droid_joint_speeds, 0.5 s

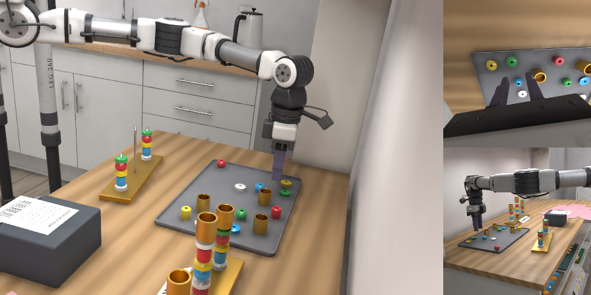R joints -49 88 92 64 91 88 142, 858 189 66, 0 0 -100, 39 -92 0, 35. Torso joints 637. Base. Camera 1141 -587 436, -45 81 -37, 85 52 9

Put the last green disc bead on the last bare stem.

[0.15, -0.01, 0.01, -0.34, -0.01, 0.00, 0.18, 0.68, 0.000, 0.000, 0.000, 0.000]
